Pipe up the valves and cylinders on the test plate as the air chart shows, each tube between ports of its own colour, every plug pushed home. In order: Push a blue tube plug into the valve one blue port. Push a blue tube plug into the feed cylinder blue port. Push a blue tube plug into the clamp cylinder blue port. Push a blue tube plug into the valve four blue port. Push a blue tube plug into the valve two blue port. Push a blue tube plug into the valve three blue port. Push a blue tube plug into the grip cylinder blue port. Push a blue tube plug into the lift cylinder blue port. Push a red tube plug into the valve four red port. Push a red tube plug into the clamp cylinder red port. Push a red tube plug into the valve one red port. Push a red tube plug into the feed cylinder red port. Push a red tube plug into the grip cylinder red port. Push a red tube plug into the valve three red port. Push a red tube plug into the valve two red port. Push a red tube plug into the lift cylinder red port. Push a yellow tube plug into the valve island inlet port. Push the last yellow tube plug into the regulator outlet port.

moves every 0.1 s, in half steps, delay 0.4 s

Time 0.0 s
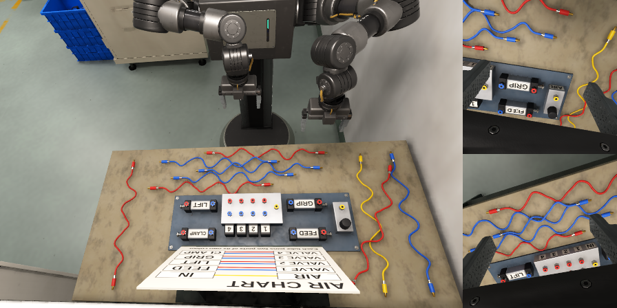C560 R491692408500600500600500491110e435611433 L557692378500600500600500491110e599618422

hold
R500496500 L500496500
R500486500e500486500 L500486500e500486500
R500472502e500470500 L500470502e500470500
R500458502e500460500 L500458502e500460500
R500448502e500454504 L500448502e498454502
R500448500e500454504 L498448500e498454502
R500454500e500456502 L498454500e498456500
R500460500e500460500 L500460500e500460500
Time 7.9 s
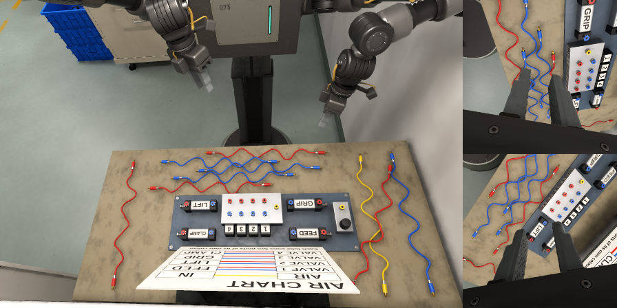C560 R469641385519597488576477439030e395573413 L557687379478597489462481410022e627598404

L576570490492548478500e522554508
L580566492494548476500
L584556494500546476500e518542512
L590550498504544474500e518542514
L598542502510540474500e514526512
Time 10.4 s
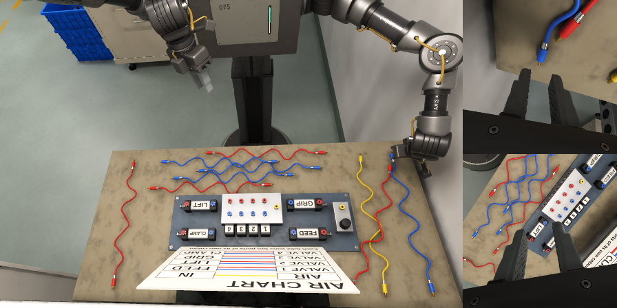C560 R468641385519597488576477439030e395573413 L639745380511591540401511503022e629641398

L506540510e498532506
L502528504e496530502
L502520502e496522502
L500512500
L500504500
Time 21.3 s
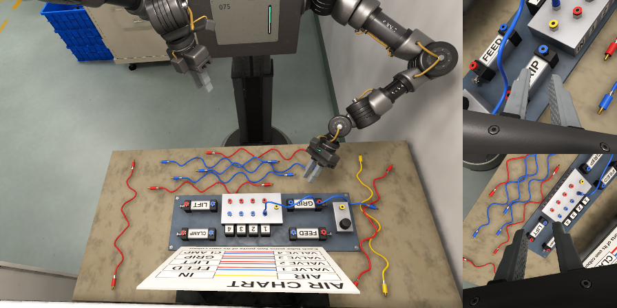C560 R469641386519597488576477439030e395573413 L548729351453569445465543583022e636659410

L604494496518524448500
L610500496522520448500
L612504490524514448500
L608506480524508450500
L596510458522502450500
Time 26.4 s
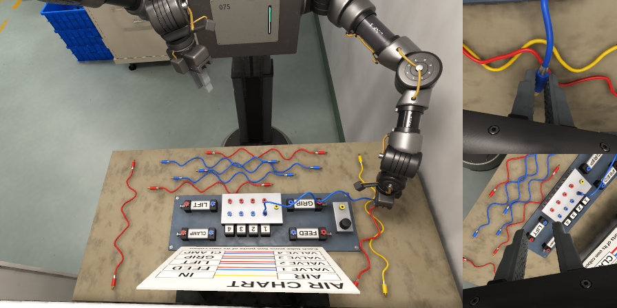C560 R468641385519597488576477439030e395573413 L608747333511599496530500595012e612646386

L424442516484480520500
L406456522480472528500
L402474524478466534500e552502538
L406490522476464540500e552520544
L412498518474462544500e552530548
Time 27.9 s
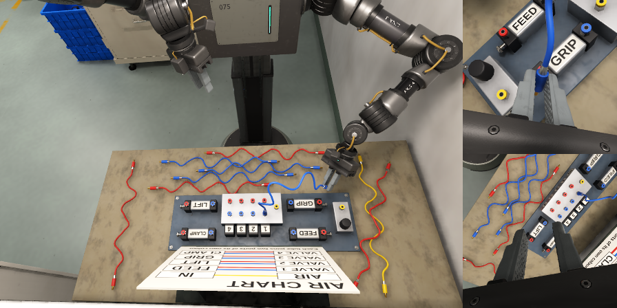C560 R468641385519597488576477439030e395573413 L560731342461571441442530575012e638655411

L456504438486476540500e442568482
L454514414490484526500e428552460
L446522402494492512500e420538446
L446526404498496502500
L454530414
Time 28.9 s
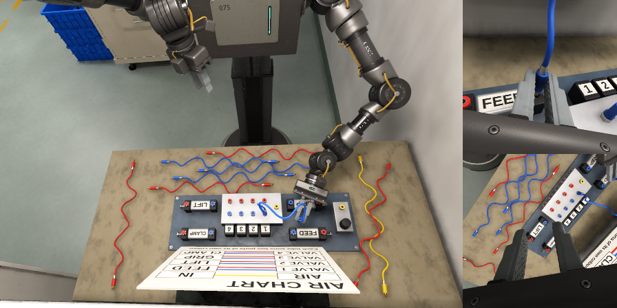C560 R468641385519597488576477439030e396573413 L534735313458534416411500545012e614684404

L500502500
hold
hold
L496504506
L492510508500500502500
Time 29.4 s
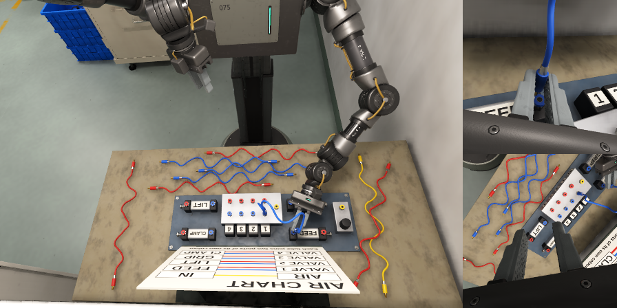C560 R469641385519597488576477439030e396573413 L532740307458534416411500545012e605687401

L492512506
L494512500
L496514500
L498516500
L500518500
L500520500
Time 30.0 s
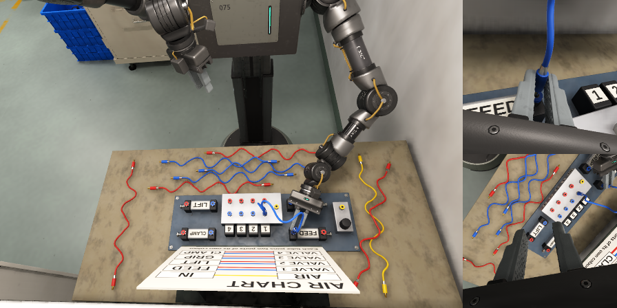C560 R469641385519597488576477439030e395573413 L530741308458534416410500545012e604688401

L500522498
L500524498
L500522498
hold
L500506498
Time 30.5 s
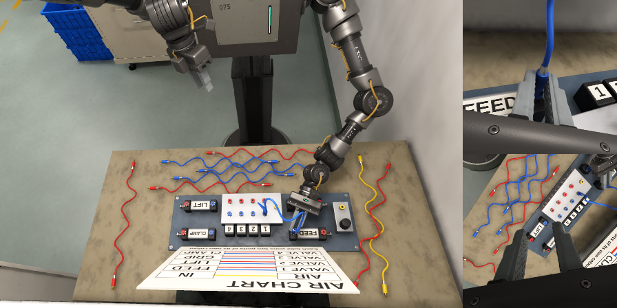C560 R469641386519597488576477439030e395573413 L530744308458532415410499545012e602690402

L500498498
L500494498504500498500
L500492498
hold
hold
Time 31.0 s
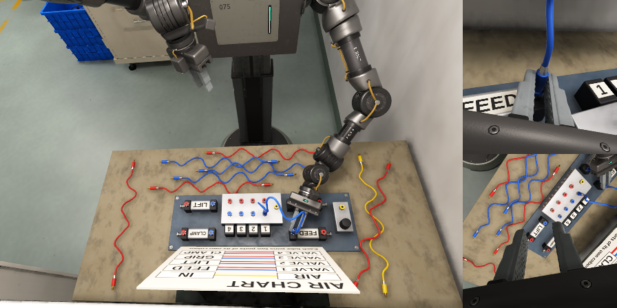C560 R468641386519597488576477439030e395573413 L530745308458532415410500545012e601691402

hold
R490522500500504498492 L500494498
R480546498502508496500 L500498498498500500518
R466570494502516494500
R456586490504522490500 L500496502
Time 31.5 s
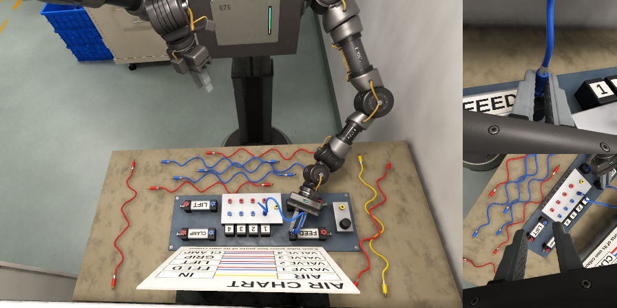C560 R469641385519597488576477439030e395573413 L530745308458535416411499545012e602690401

R450596488504526490500 L508496520
R446602490506530492500e448572492 L518490542
R446606490506534498500e458568492 L534482568
R446608486508536502500e470572486 L544476590
R442606482508536508500e480566484 L554480604
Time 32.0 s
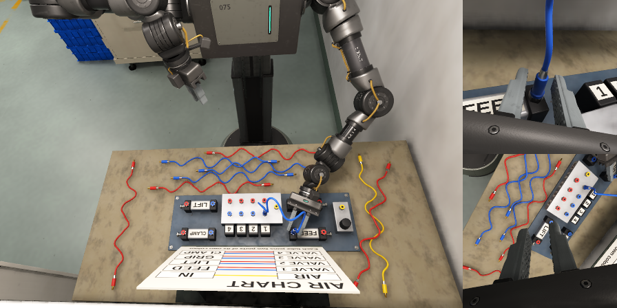C560 R462655384522597487568475431022e388583410 L530744308458534416411500545030e602690401

R438606478508536512500e490558482 L556478608
R440606484506534518500e508550474 L544464602498502500500
R442606488506534526500 L526442592496506500500
R444604490506534532500 L496424574488520494500
R450596492506532536500e564534446 L464418550480538490500
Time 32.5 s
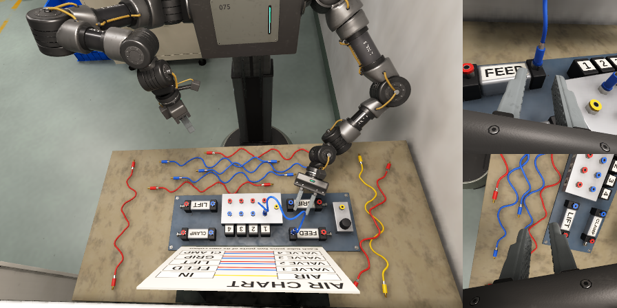C560 R447684380519597487543480412022e377603407 L539739327458534416410500544030e619687411

R452598492506530540500e592532438 L446418534478548484500
R454598492506526544500e600544438 L442424524478550480500
R458594494506520540500 L444426520480550478500
R460588494506516534500 L450424518484550474500e512420462
R466582496502510522500 L458420522486550472500e510408460
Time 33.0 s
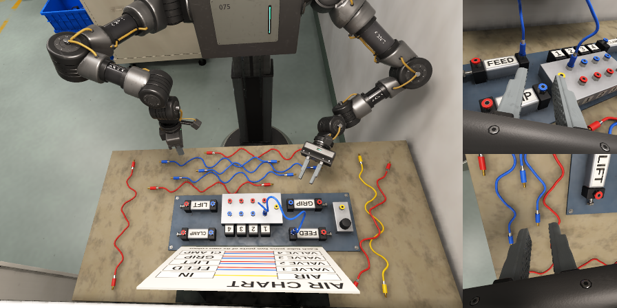C560 R432711377492599492516493402022e386616396 L542724349448530420418508556030e635679421

R474572496500504512500 L466420524486550470500
R484558496 L470422526486550466500
R492538496 L476426528488548464500
R496520498 L484426530488548460500
L492430532488546460500
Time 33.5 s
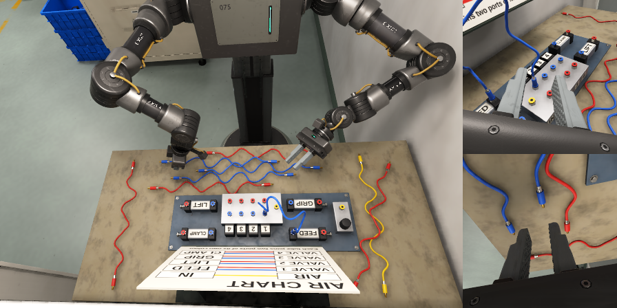C560 R421736375461592501499501400022e405632385 L529703354424533444454533582030e638660413

L498428534488544458500
L500428536488540456500
L502428534488538454500e450380468
L502430534486536452500
R500500500 L502428538486534450500
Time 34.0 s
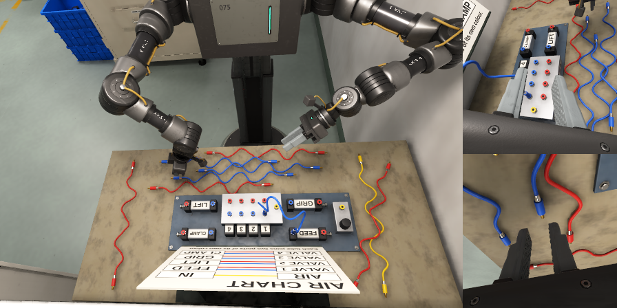C560 R419745375459591501499501400022e407639385 L523684362420554473505551586030e636636405

L502426542488530448500
L500424540490526452500
L496424536492522456500
L496428532494516462500e420394518
L496434528496512470500
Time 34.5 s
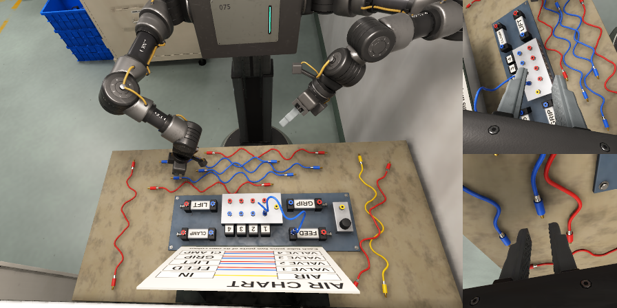C560 R419745375459591501499501400022e407639385 L524665372442581489553548570030e624607397

L496450522496508478500
L496464514498504486500
L498482506
L500494500500500498500
hold
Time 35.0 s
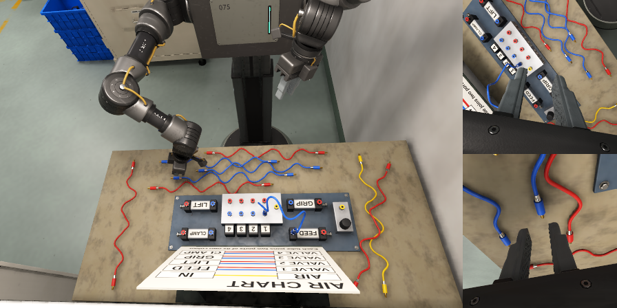C560 R419745375459591501499501400022e407639385 L523647381472596491579528555030e604579400

L500500500
R500502500
R494512500
R490526498
R486542498
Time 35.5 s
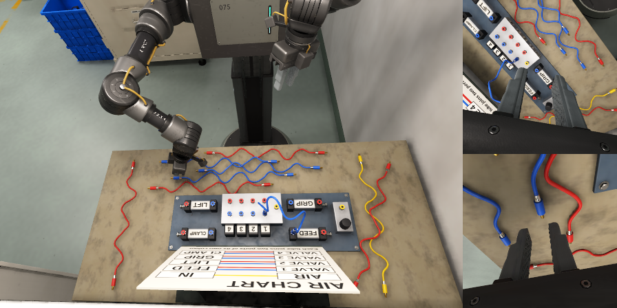C560 R419745375459591501499501400022e407639385 L523642383478597490581523553030e599573402

R486552500500502500500
R488548502
R492540502
R496530500e494532508
R498520500e488528510
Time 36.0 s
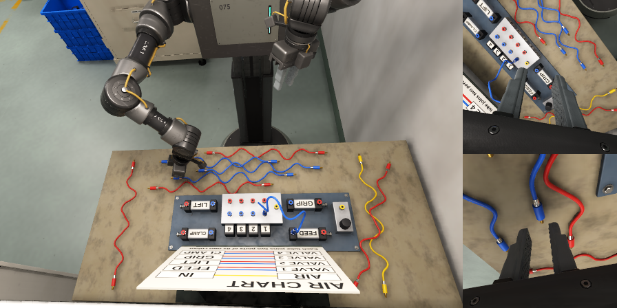C560 R417751374459591501499501400022e407643386 L523642383478597490581523553030e599573402

R498510500
R498504500
hold
hold
R500498500500500500478
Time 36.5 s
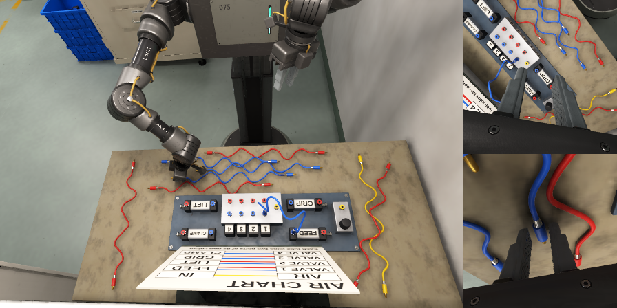C560 R415760375459591502498501400022e406652387 L523642383478597490581523553030e599573402

hold
hold
hold
R500498500
R500486500
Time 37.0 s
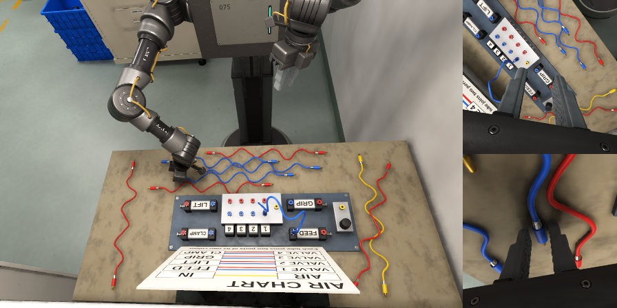C560 R415761374459591501498501400022e406653387 L523642383478597490581523553030e599573402

R500472500
R500458500
R498450500
R498452500
R498462502
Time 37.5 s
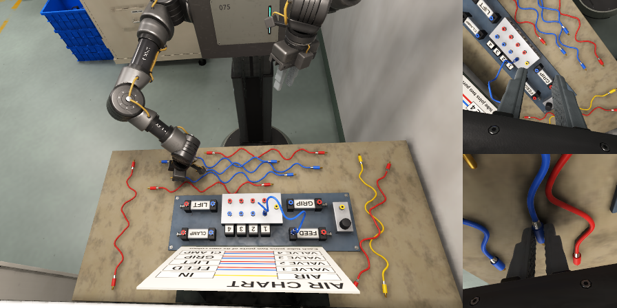C560 R415759374459591501498501400012e405652387 L523642383478597490581523553030e599573402

R500478502
hold
hold
hold
R502480500500500498500
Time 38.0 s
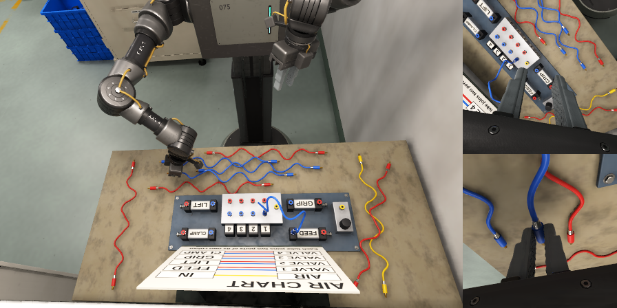C560 R414748375459591501498500400012e402643387 L523642383478597490581523553030e599573402

R504458498498502492500
R514448492494508476500
R522450486490512460500
R532456478484516452500
R540462472482520446500
R548470468480524446500
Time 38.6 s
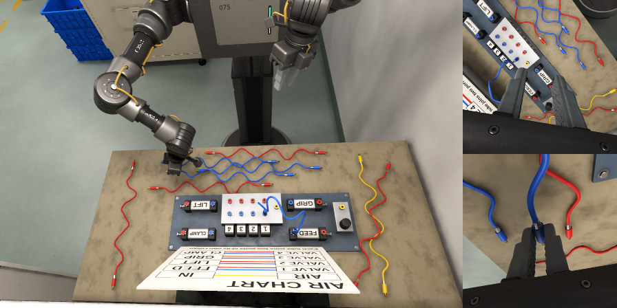C560 R415743374461592501498500400012e400639388 L523642382478597490581523553030e599573402

R554478464478526448500
R556484458476528448500
R552488456474530450500e446536554
R542492454472532450500e450542556
R532494454472530450500
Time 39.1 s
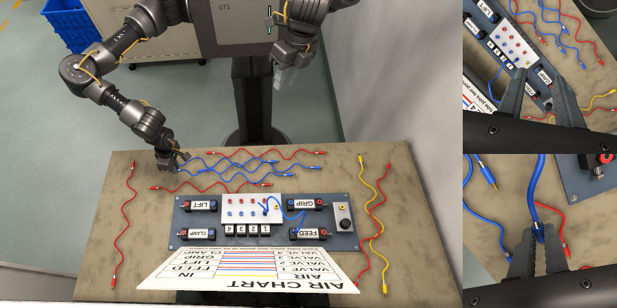C560 R424732368501600491480491402012e377633401 L522642383478597490581523553030e599573402

R522494454472532452500
R518494454472534454500
R518496452470536454500
R516498448472538456500 L502500500
R516502446472542462500
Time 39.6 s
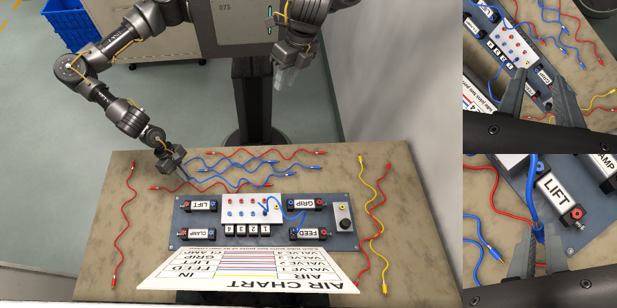C560 R437729357538585464449486415012e364643414 L523642383478597490581524553030e599574402

R518506444474546466500
R524514432480542474500
R532520416486532484500
R540524406492518492500e576544444
R540530408e576526440
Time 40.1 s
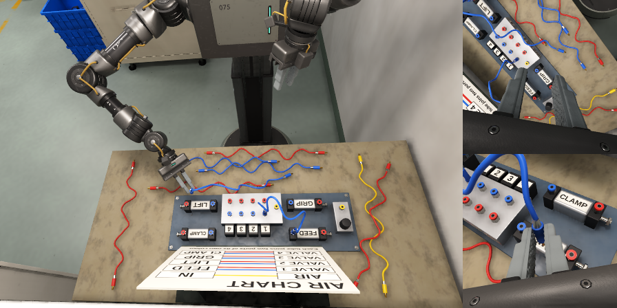C560 R442728343548555431421494440012e362661423 L523642383478597490581523553030e599573402

R536528418
R530526434
R520524456
R512524474
R506516490
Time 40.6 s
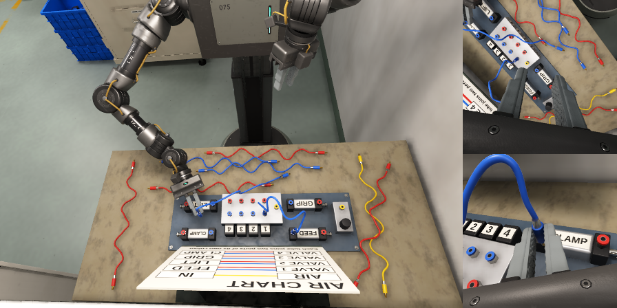C560 R450733322537540416408500460012e378676413 L523642383478597490581523553030e599573402

R502506498
hold
hold
hold
hold
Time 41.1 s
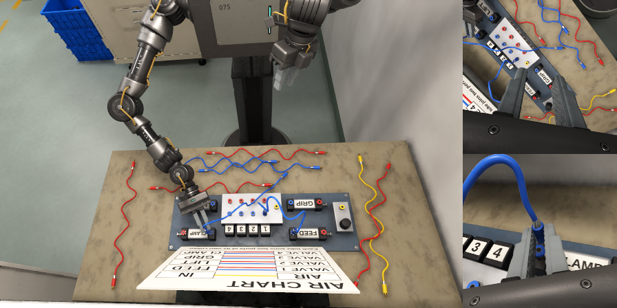C560 R455739311537540416408500460012e390679407 L523642383478597490581523553030e599573402

R502500500
R510504506
R516508512
R514510508
R508512500
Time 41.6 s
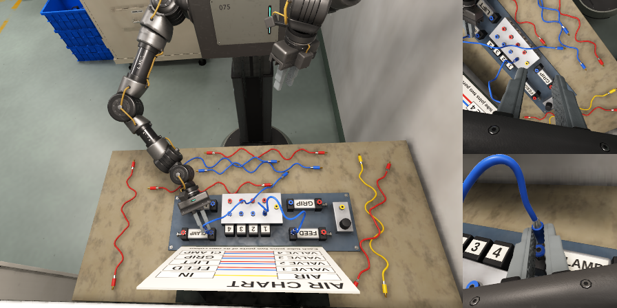C560 R455739311537540416408500460012e390679407 L523642383478597490581523553030e599573402

R502514498
R498514500
R498518502
R498526502
R496532502
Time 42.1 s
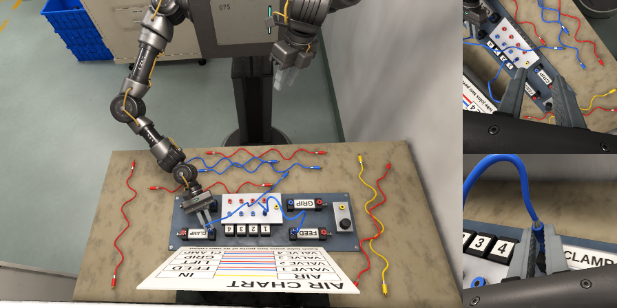C560 R458742312537540416408500460012e391681407 L523642383478597490581523553030e599573402

R496538502
hold
hold
R502510500
R502500500
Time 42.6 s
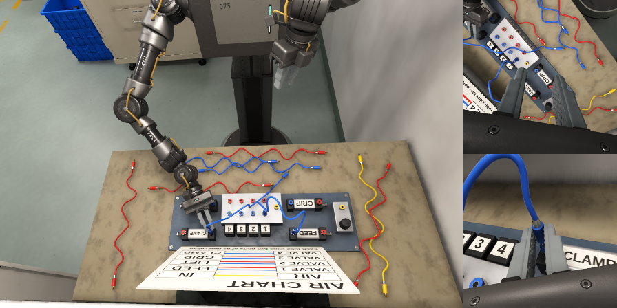C560 R458742312537537415408500460012e393683408 L523642384478597490581524553030e599573402

R502496500
R502494500502500500500
hold
hold
hold
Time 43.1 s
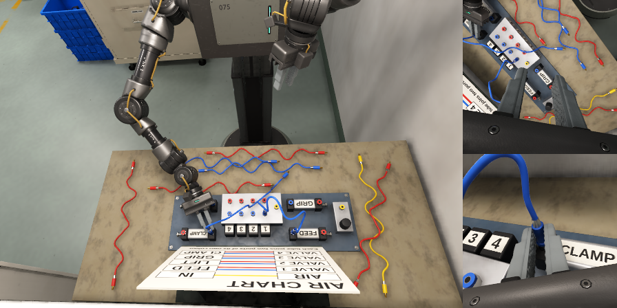C560 R457745312536540416408500460012e393684408 L523642383478597490581523553030e599574402

hold
R502498500 L502522498504494500492
R502500502498500498518 L502546492508484500500
L506570486512472500500
R500500504500500500500 L508584480516464500500
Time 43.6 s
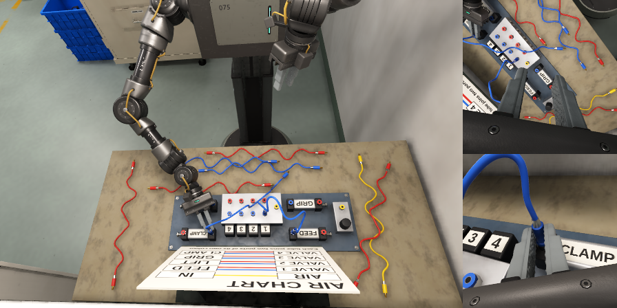C560 R457745312536541416408500460012e393683407 L523642383478597490581523553030e599573402

R490496522 L506594478520456500500e494558458
R478488544 L502598476520450498500e488560458
R466482570 L500598482520450496500e482560460
R460478592 L502596486518448492500
R458476606 L502590484516446488500
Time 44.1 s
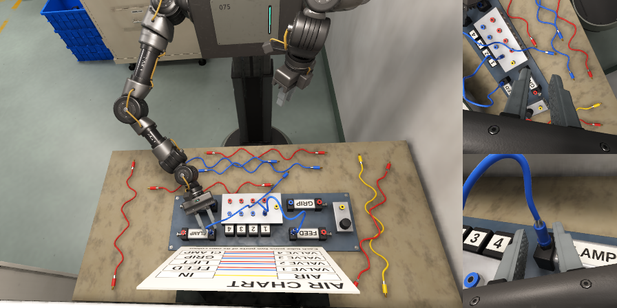C560 R457744313536540416408500460030e393683408 L524658379480598496567517572022e599582395

R460470614500498500500 L502592480516446484500
R470454608500496498500e428466562 L506588482516446482500
R484434598502490496500 L508588486514446478500
R512416574504476490500 L506584488512448476500
R538408554508460486500 L504584488510450472500e430534480
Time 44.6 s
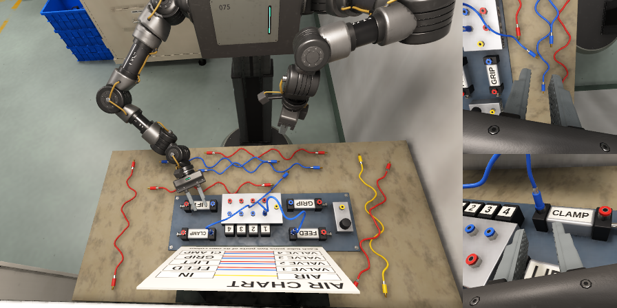C560 R448739335536541416408500461030e376680419 L524683374487599506526498597022e593598384

R546404544510452488500 L504580486508450470500e420530484
R544406544510446496500 L504578486506450468500
R538408544510444504500 L504582490506452466500
R534408544512444510500 L504588494504454464500e406560494
R528410540512444518500 L504592492502460466500e404564500
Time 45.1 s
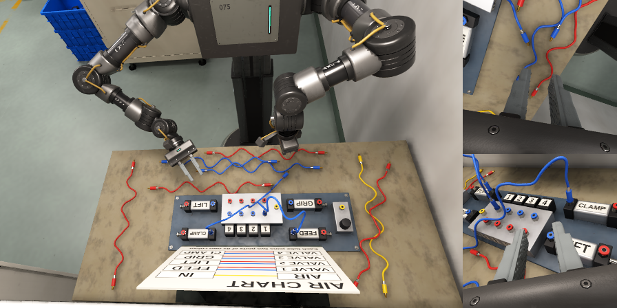C560 R449719356555541427419508443030e359666431 L526707370504599516475486596022e579611376

R524412538512446524500 L504590490500466470500e412574506
R520412532512450530500 L504582492500478480500
R516412528510456536500e534394446 L506572496498490492500
R516406528508462542500e548378444 L506556500
R518404532506470546500e560372448 L506540502
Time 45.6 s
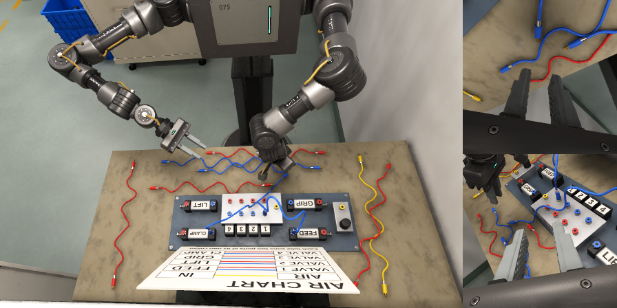C560 R458695367578551465454510412030e354644428 L527730367525593527435496576022e555627374

R520400536502480550500e574364456 L504520502
R522398536498490550500e586358466
R522402536496496548500
R522414536494500546500
R524428530494502538500
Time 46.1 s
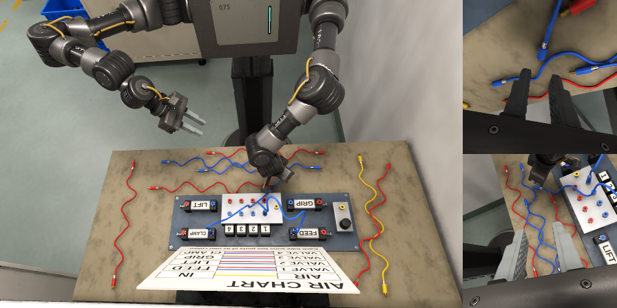C560 R462671375562578494483506402030e364615416 L528745367529591529429500571022e546641376

R526436522496504530500
R520450516496504522500
R512466512498502514500
R504482508
R500494502500500502500
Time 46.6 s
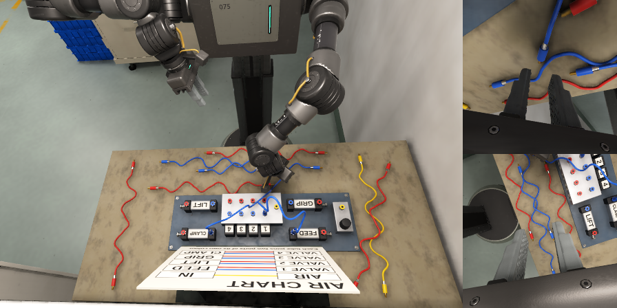C560 R467648384529595490484495401030e386583412 L528745367529592528430500571022e546642376

L498500500
hold
hold
hold
hold
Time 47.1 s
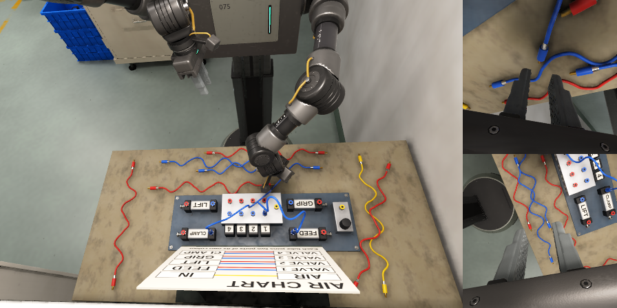C560 R470642386520597488484492402030e396573413 L528745367529592528430500571022e546642376

R502500502
hold
hold
hold
R500498500 L500512502498500502500
L500526502496500504500
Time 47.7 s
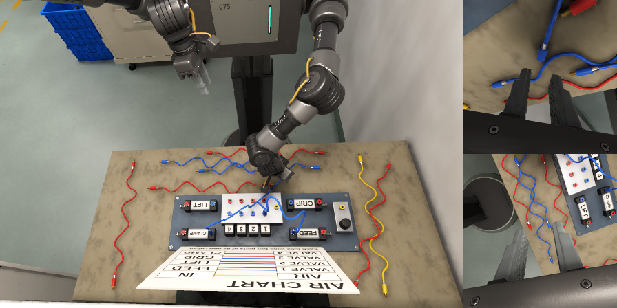C560 R470642386520597488484492402030e396573413 L528745367529592528430500571022e546642376

L500540504494498506500
L500548504492498508500
L500554502492498508500e522540502
L500550502492498508500e524548502
L504536508494500506500
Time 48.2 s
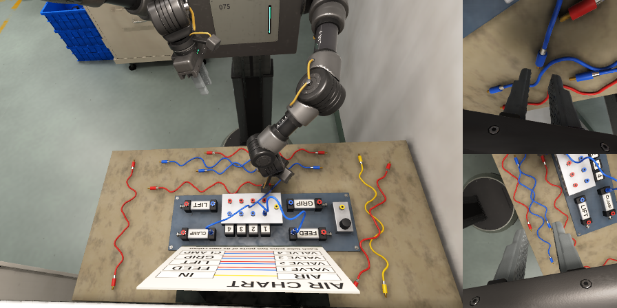C560 R470642386520597489484492402030e396573413 L528749367527593526430500571022e547643376

L510516514
L512506514
L512502510
hold
L502500502
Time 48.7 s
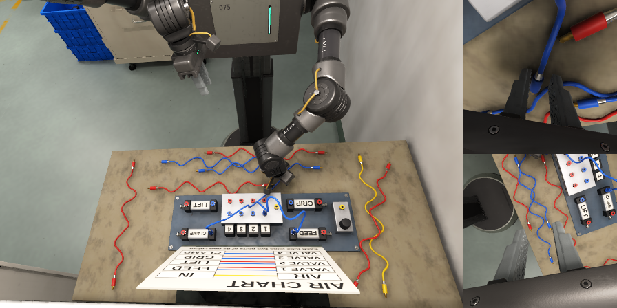C560 R470642386520597489484492402030e396573413 L528760369521595521429500570022e553653376

hold
L500500500500500500478
hold
hold
hold
